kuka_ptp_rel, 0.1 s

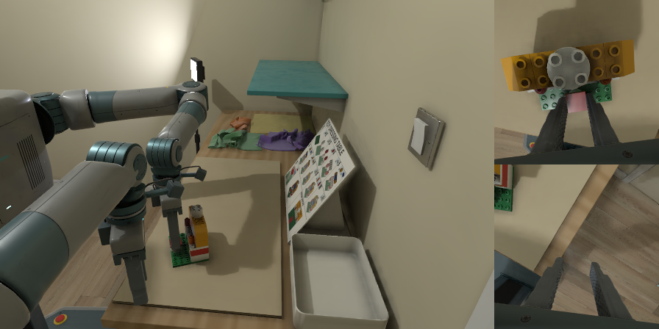R joints 93 49 -83 129 -82 96 -118, 462 -220 917, 0 0 -100, 32 -95 0, 44. L joints 94 21 -99 120 -92 80 -63, 469 23 827, 2 -3 -100, 31 -95 4, 31. Torso joints 600. Base. Camera 658 -642 1384, 1 90 -44, 100 0 2

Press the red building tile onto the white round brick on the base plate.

R: PTP_REL {A1 0.03, A2 0.01, A3 0.02, A4 0.08, A5 0.02, A6 0.00, A7 0.07}
L: PTP_REL {A1 0.44, A2 0.05, A3 0.38, A4 0.15, A5 0.58, A6 0.27, A7 0.03}
L: GRIP(0.1)
